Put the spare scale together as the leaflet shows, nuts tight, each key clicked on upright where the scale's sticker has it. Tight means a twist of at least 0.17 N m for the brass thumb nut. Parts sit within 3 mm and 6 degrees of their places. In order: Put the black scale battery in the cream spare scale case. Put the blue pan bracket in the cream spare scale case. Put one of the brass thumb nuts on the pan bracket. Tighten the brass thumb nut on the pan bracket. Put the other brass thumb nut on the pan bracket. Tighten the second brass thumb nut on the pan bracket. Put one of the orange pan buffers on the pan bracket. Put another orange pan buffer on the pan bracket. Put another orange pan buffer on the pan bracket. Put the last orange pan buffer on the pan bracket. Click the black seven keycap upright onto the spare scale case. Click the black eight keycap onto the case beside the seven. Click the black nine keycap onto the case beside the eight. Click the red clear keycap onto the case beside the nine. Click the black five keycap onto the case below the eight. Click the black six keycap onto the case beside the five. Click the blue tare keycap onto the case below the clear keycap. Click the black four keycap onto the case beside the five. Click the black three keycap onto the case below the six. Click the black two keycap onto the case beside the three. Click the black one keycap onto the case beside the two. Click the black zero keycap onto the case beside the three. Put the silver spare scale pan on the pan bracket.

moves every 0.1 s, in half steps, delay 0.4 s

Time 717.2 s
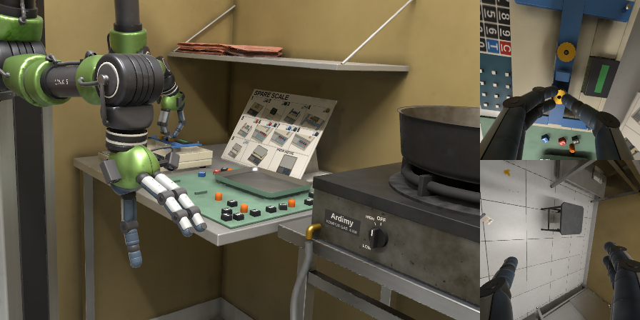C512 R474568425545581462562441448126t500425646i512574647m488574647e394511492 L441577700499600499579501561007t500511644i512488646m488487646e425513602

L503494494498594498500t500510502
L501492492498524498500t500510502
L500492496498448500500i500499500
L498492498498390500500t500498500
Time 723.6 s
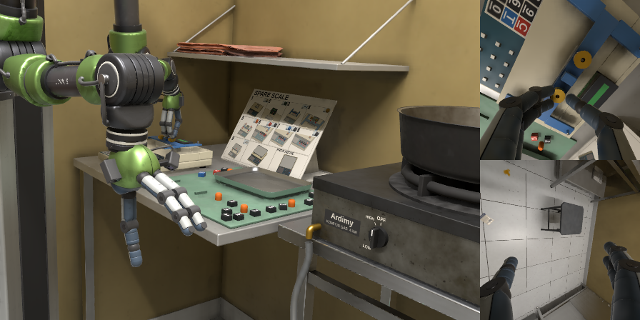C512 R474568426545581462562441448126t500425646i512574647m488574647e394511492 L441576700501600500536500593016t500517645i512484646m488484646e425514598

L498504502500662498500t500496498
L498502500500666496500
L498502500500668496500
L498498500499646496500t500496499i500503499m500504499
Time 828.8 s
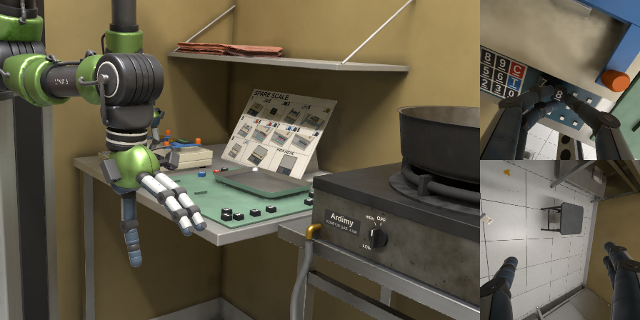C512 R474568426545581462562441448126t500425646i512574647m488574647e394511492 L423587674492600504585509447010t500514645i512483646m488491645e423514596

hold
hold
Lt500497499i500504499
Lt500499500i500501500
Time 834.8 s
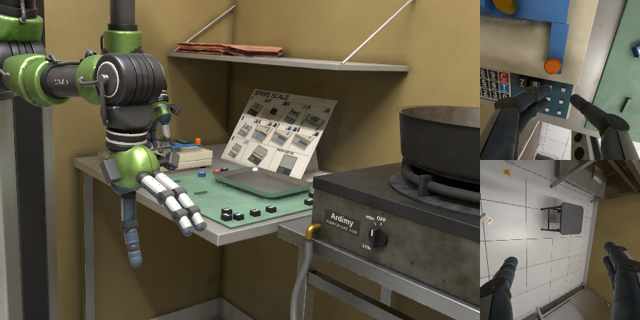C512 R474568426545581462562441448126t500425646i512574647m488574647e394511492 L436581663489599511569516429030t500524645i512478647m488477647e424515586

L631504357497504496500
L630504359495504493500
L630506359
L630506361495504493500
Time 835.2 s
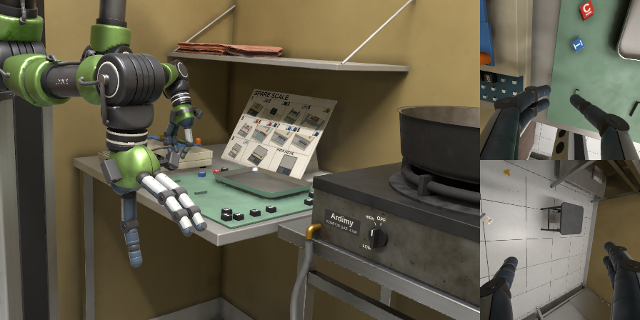C512 R474568426545581462562441448126t500425646i512574647m488574647e394511492 L456580642489599511568515428029t500524645i512478647m488477647e419513570

L630508363
L628510363495504495500
L626512361495504495500
L628516361
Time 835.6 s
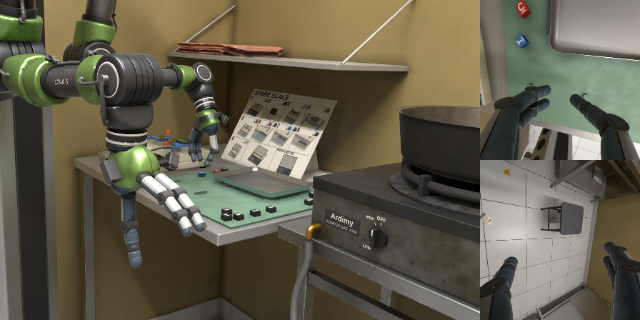C512 R474568426545581462562441448126t500425646i512574647m488574647e394511492 L476581621491599510567514427029t500524645i512478647m488477647e408512569

L628518363497504496500
L624522366497504496500
L614524375
L593526399
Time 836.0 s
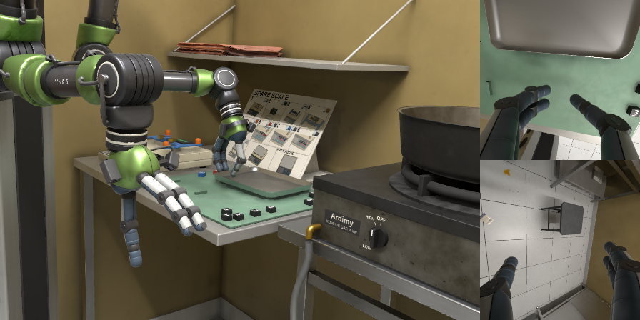C512 R474568426545581462562441448126t500425646i512574647m488574647e394511492 L496582600492599509565512425029t500524645i512478647m488477647e407513579

L570524426496502498500
L546522455
L527518475
L514514488
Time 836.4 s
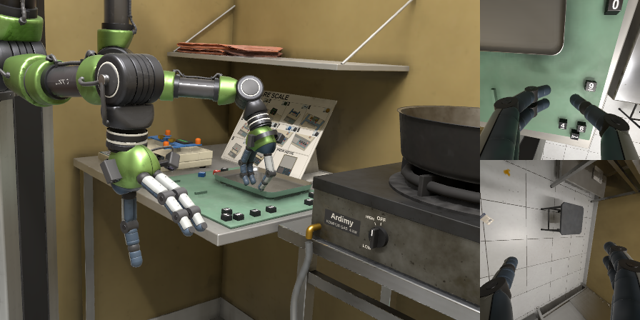C512 R474568426545581462562441448126t500425646i512574647m488574647e394511492 L515586580493599508564511424029t500524645i512478647m488477647e420515585

L507512495
L504508499
L502506500
hold
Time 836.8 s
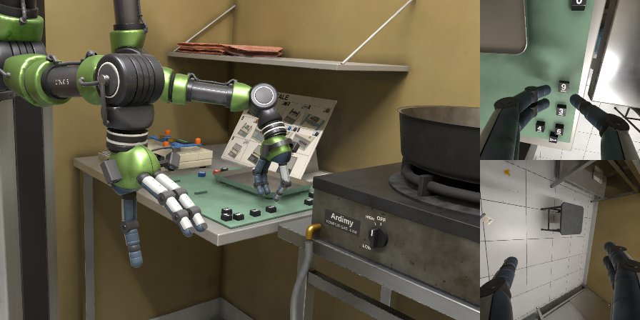C512 R474568426545581462562441448126t500425646i512574647m488574647e394511492 L522590572493600507563510423029t500524645i512478647m488477647e429515585

hold
L498500502
hold
hold
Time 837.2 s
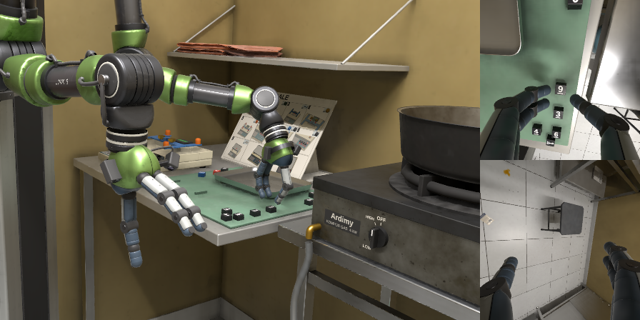C512 R474568426545581462562441448126t500425646i512574647m488574647e394511492 L523591572494600507564509423029t500524645i512478647m488477647e431514585

hold
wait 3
L496514501
L496528503498502498500
L498534504
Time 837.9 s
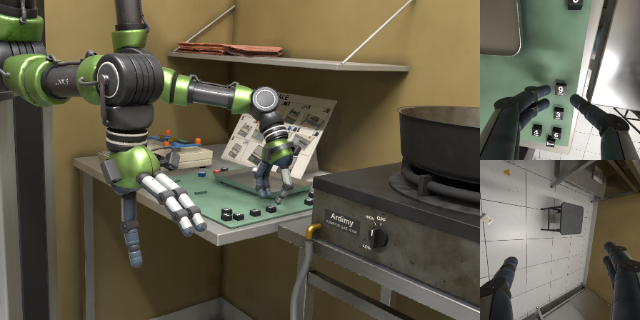C512 R474568426545581462562441448126t500425646i512574647m488574647e394511492 L523591572494600507564509423029t500524645i512478647m488477647e431514585

L500530502
L500522502
L500514500
L498508500
L498504500t500496500i500505500m500505500
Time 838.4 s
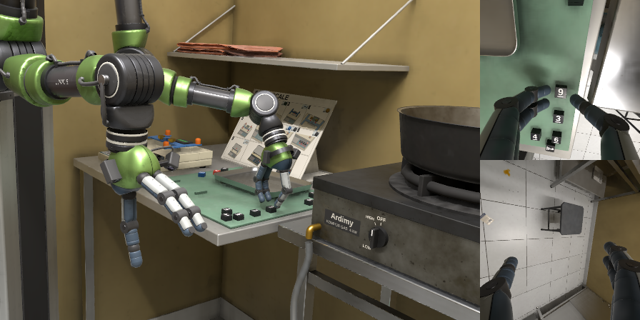C512 R474568426545581462562441448126t500425646i512574647m488574647e394511492 L523594572494600506563508423029t500524645i512478647m488477647e431514585

Lt500495500i500506500
Li500506500m500505500
Lt500495500i500506500m500505500
Lt500495500m500505500
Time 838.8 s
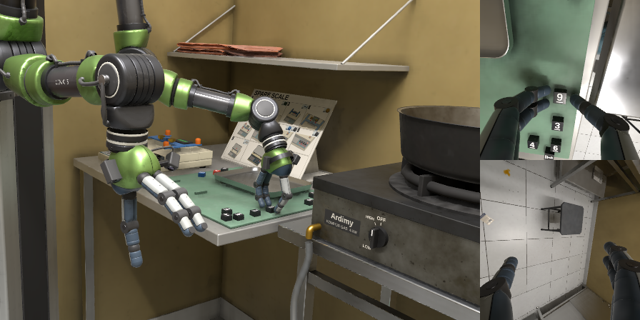C512 R474568426545581462562441448126t500425646i512574647m488574647e394511492 L523598573495600506563508423029t500524645i512478647m488477647e433514585

Lt500499500i500502499m500501500
Lt500497498i500504498m500503498
Lt500494497i500506497m500505497
L498496502t500492496i500507497m500506497
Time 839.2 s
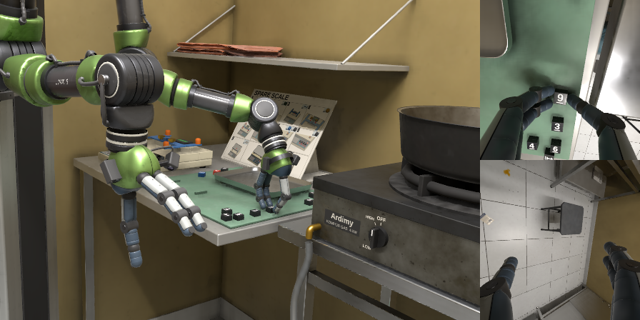C512 R474568426545581462562441448126t500425646i512574647m488574647e394511492 L523598573495600506563508423018t500518646i512484647m488483647e433514585

L496474503t500492497m500505498
L491452509i500506498
L472440527502500500500
L452442548502500502500t500496499i500504499m500503499
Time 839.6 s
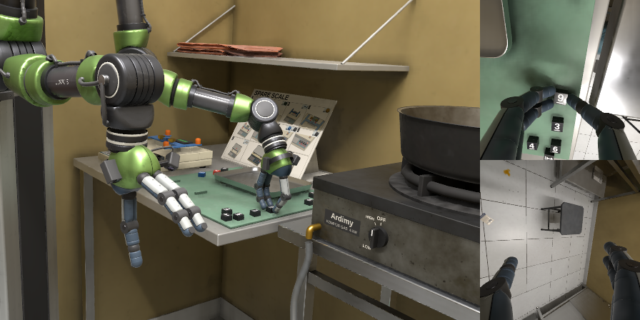C512 R474568426545581462562441448126t500425646i512574647m488574647e394511492 L523598573495600506563508423016t500518645i512485647m488484646e433514585

L422450579504500502500t500495499m500504499
L400460604503500504500t500494498i500505498
L384468623505500505500t500493498i500506498m500505499
L375474631i500507498
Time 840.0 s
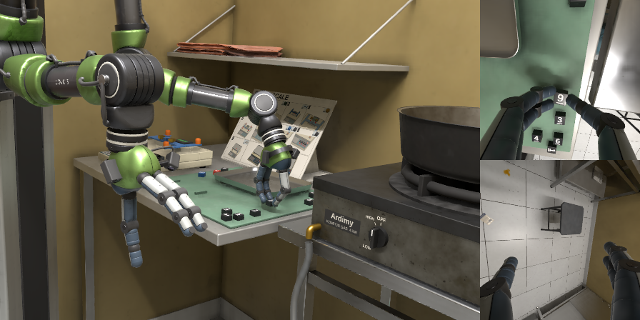C512 R474568426545581462562441448126t500425646i512574647m488574647e394511492 L522593574495600506563508423016t500517644i512485646m488484646e430515585

L368476635505498505500t500493498
L364476634505498505500m500506498
L366474634505498505500
L369474631505498505500
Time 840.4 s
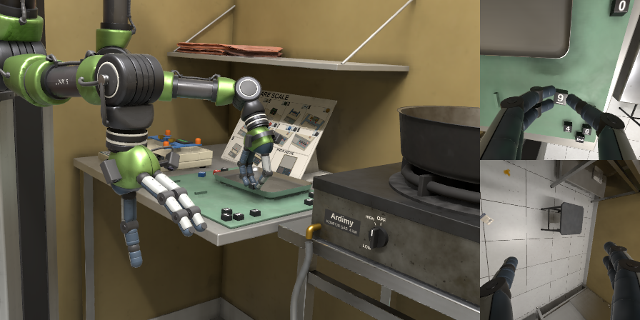C512 R474568426545581462562441448126t500425646i512574647m488574647e394511492 L509586588494600508563510423016t500517645i512485646m488484646e417514584

L369476629507500505500
L369482627507500505500
L367488627507500507500
L367492628
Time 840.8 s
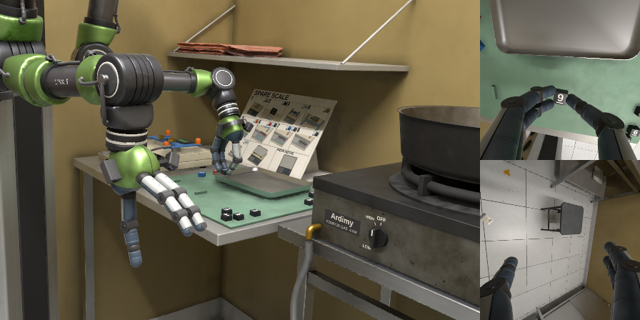C512 R474568426545581462562441448126t500425646i512574647m488574647e394511492 L489582609492599509563512424016t500517645i512485647m488484646e407513576

L369494629505498507500
L371494631505498507500
L371496633505498507500
L371500633505498507500
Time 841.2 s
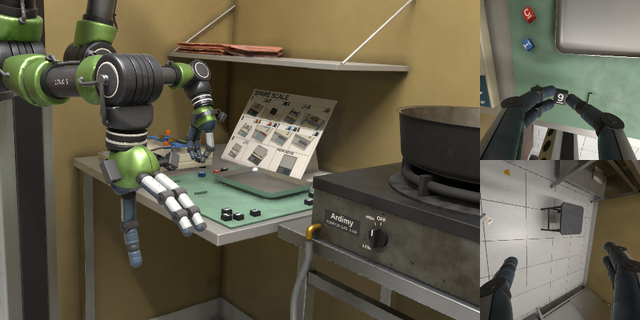C512 R474568426545581462562441448126t500425646i512574647m488574647e394511492 L467579631490599512563516424015t500517645i512485647m488484646e412512567

L380508624
L392514609503500504500
L417518584
L440522559500500502500
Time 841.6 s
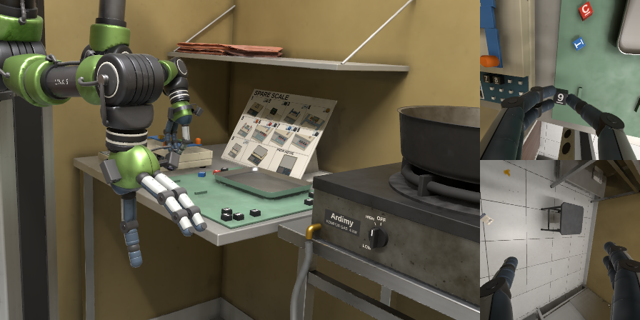C512 R474568426545581462562441448126t500425646i512574647m488574647e394511492 L447578650488598514564518425015t500517645i512486647m488485646e422514574

L463522536498500500500
L479520520495500495500t500494498i500505498m500504499
L491516509495500495500t500495498i500504498m500503499
L495512505495500495500
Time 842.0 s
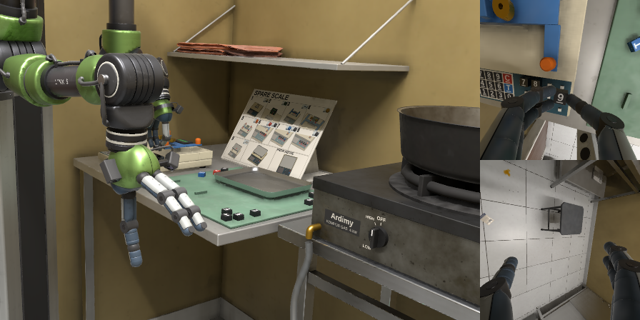C512 R474568426545581462562441448126t500425646i512574647m488574647e394511492 L431580666487598515564520426015t500517645i512485647m488485646e424515586

L498510502
hold
hold
hold
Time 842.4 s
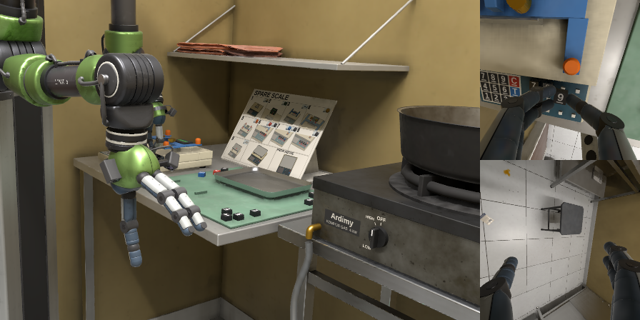C512 R474568426545581462562441448126t500425646i512574647m488574647e394511492 L428583670489599513564517425016t500517645i512485646m488484646e424515590

hold
hold
hold
L500500498
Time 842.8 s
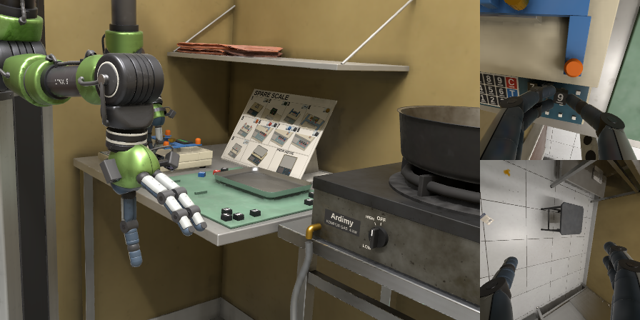C512 R474568426545581462562441448126t500425646i512574647m488574647e394511492 L428584670490599512564516425016t500517645i512485646m488484646e424515591

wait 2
L500500498496496498500
L498502498495492495500
L498504498491488493500
L496508500491486491500
L496510500493488493500
L496512500
L498514500498496498500
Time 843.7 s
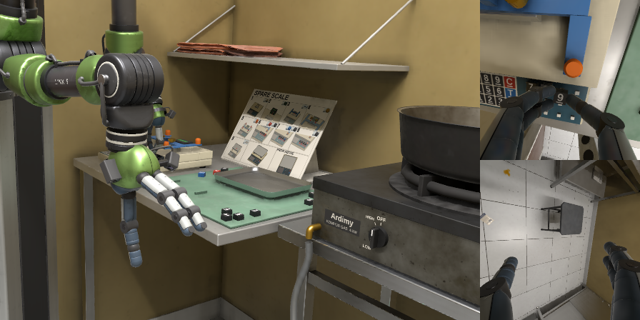C512 R474568426545581462562441448126t500425646i512574647m488574647e394511492 L428585670490599510566514426016t500517645i512485646m488484646e424515592

L498514498
L498516498
L498512498
hold
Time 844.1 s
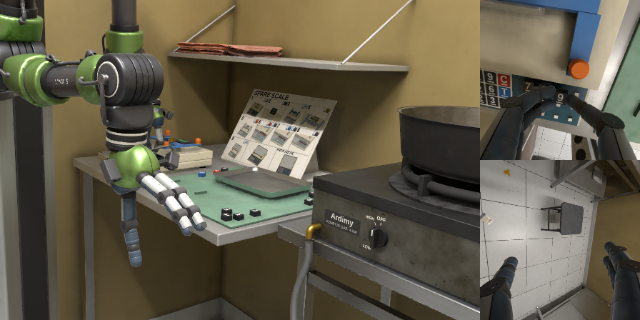C512 R474568426545581462562441448126t500425646i512574647m488574647e394511492 L428586670493600506571509430016t500517645i512485646m488484646e424514594

hold
hold
Lt500496499i500504499
Lt500498500i500502500m500502500
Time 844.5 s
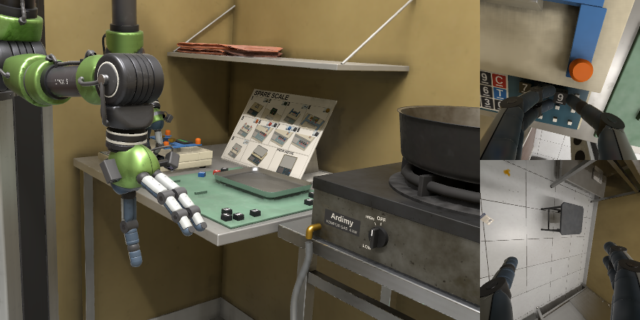C512 R474568426545581462562441448126t500425646i512574647m488574647e394511492 L428589670494600505571508430016t500517645i512485646m488484646e423514594

Lt500501500i500499500m500499500
Lt500502500i500498500m500498500
Lt500502500i500498500m500497500
Lm500498500
hold
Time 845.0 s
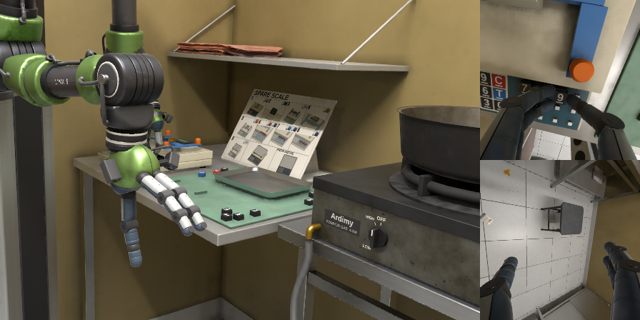C512 R474568426545581462562441448126t500425646i512574647m488574647e394511492 L428589670494600506571508430016t500518645i512485647m488484646e423514594

L498494500496508498500t500499500i500499500
L498488500495516493500i500502500m500502500
L496486501493518493500t500496500i500505500m500505500
hold
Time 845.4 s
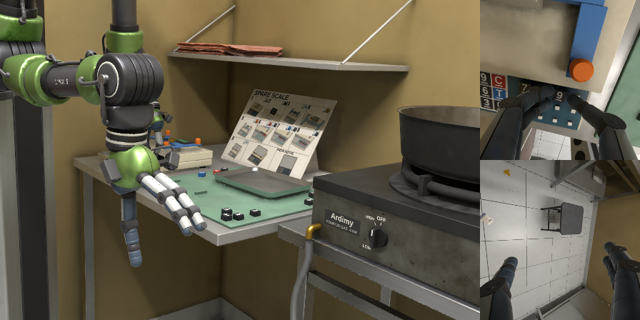C512 R474568426545581462562441448126t500425646i512574647m488574647e394511492 L428589670494600506571508430020t500520645i512483647m488481647e423514594

L498496502t500496500i500505500m500505500
L500502500t500496500m500505500
L500506500t500496501
L498506500t500499500i500502500m500501500
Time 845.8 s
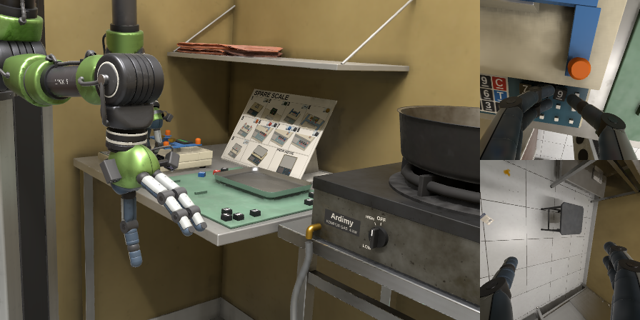C512 R474568426545581462562441448126t500425646i512574647m488574647e394511492 L427587670497600503566505425016t500518645i512485647m488484647e423514597

L498506500i500501500m500501500
Lt500499500
L500502498t500499500
Lt500497499i500502499m500502499
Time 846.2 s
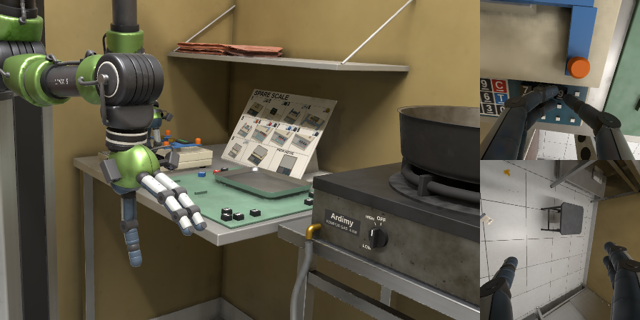C512 R474568426545581462562441448126t500425646i512574647m488574647e394511492 L427588670497600502565504424007t500513646i512489647m488489647e423514597

Lt500494497i500505498m500505498
Lt500492497i500506498m500506498
Li500507497
hold
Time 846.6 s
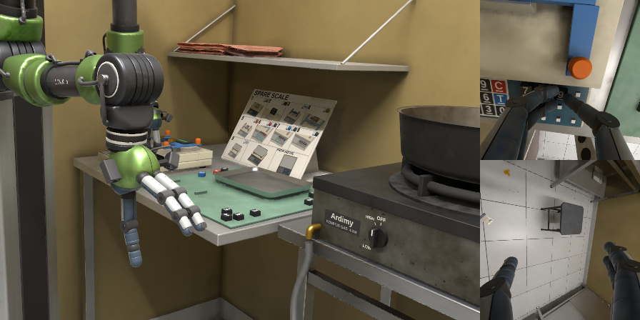C512 R474568426545581462562441448126t500425646i512574647m488574647e394511492 L427588670497600503565504424006t500513645i512490647m488490646e423514598

Lt500495498i500507498
L498502498500496500500t500496499i500506498m500499501
L498502498500492500500t500497499
L498502498500488500500t500498499i500505498m500498501
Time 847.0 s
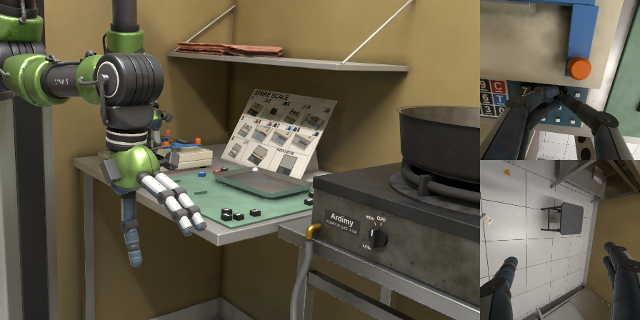C512 R474568426545581462562441448126t500425646i512574647m488574647e394511492 L427588670497600503565504424001t500510644i512489647m488495644e423514597

L498500500500488500500t500499500i500504499m500497501
L498500500500488500500t500501500i500503499
Lm500497501
L500502500i500502499m500497501
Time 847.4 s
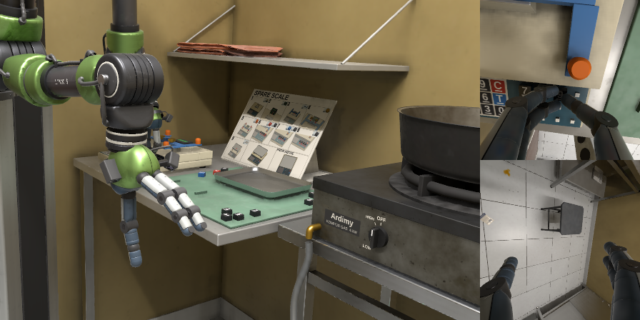C512 R474568426545581462562441448126t500425646i512574647m488574647e394511492 L427588670497600503567504426001t500510644i512489647m488495645e423514597

hold
Lt500498500i500503499m500499501
Lt500496499i500505498m500501500
Li500506498
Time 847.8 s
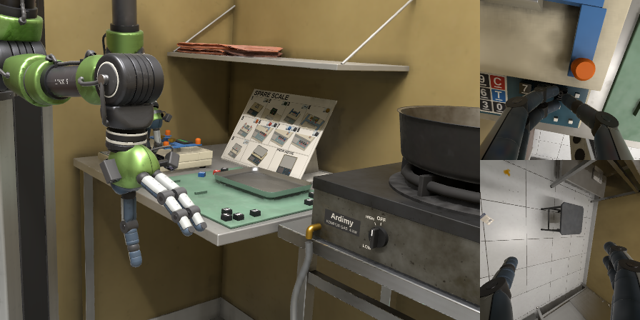C512 R474568426545581462562441448126t500425646i512574647m488574647e394511492 L427588670497600502571504429002t500511644i512490647m488494645e423514597

Li500505499
Lt500498499i500504499m500499500
Lt500499500i500503499m500498501
L498504500t500501500i500502499
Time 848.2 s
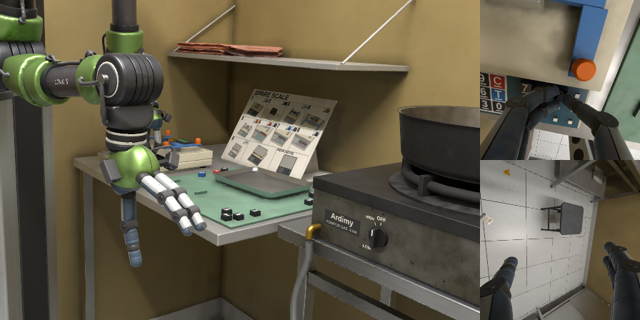C512 R474568426545581462562441448126t500425646i512574647m488574647e394511492 L427588670497600502571504430002t500511645i512490647m488494645e423514597

L498506498m500497501
L498510498
L498512498t500499500m500498501
L498514498t500497499i500504498m500500501
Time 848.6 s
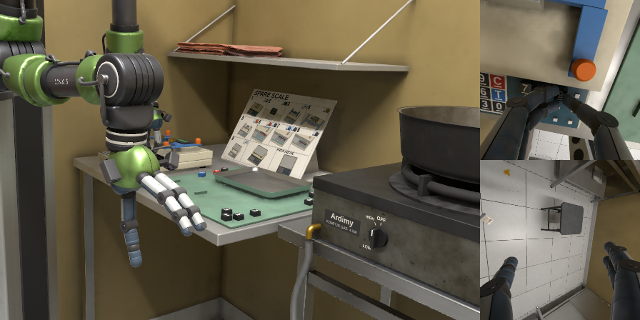C512 R474568426545581462562441448126t500425646i512574647m488574647e394511492 L427588670497600502571504430002t500511645i512490647m488494645e423514597

Lt500494498i500507498m500502500
Lm500502499
hold
Li500507497
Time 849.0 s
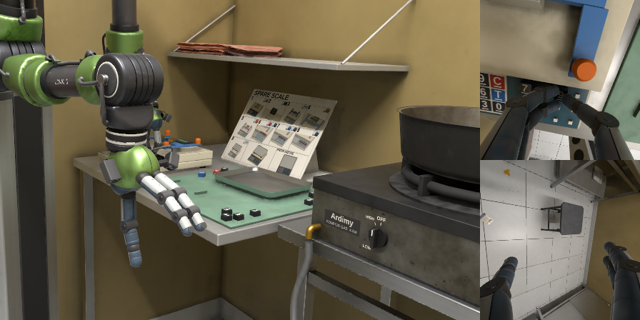C512 R474568426545581462562441448126t500425646i512574647m488574647e394511492 L427589670497600503571504430002t500511644i512490646m488494645e423514597

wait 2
L498504498i500507498
L498492498500500502500t500498499i500503499m500497501
L502474496505498507500t500508501i500493500m500487502
L509454493509496511500t500513501i500488500m500483502
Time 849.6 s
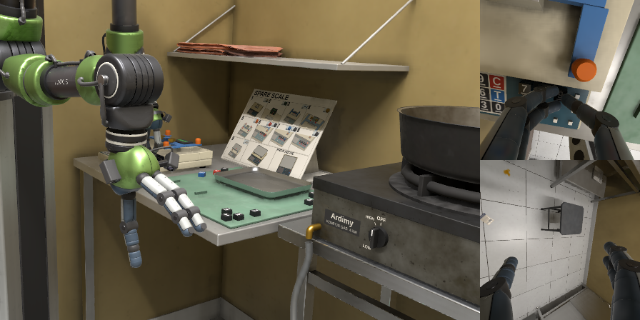C512 R474568425545581462562441448126t500425646i512574647m488574647e394511492 L427589670497600503571504430001t500511644i512489646m488495644e423514597

L535448478509488509500m500486502
L565454460507480507500m500492501
L605470451504468502500
L635486450500460500500
L663504468498456498500
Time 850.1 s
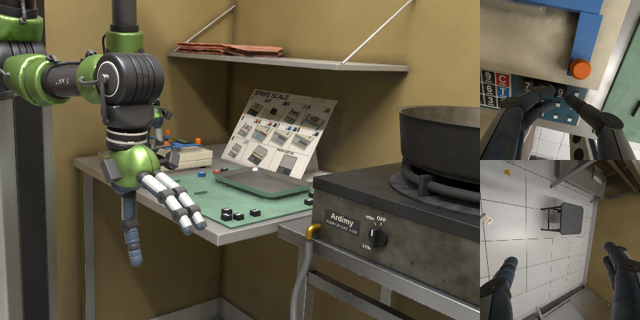C512 R474567426545581462562441448126t500425646i512574647m488574647e394511492 L429584669493600506572509431023t500521645i512480646m488481646e424515592

L681518486499454496500
L687528505499454496500
L680534514499456494500
L649532517499464494500
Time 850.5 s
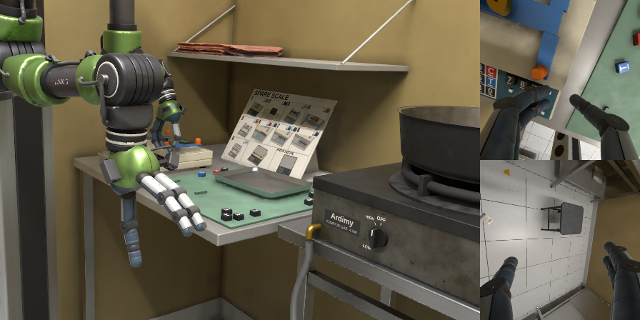C512 R474568426545581462562441448126t500425646i512574647m488574647e394511492 L444580663490599506582511443029t500523645i512477647m488478647e424515585

L613528514501472494500
L573524509500482496500
L544522505502488496500
L522518503
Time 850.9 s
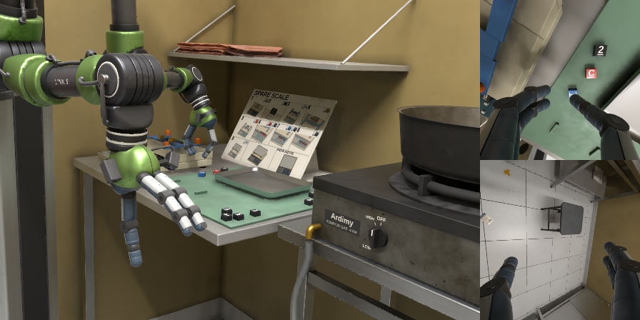C512 R474568426545581462562441448126t500425646i512574647m488574647e394511492 L471585664490599503593511464029t500523645i512477647m488478647e425515589

L510516501
hold
L500508500500500500500
hold
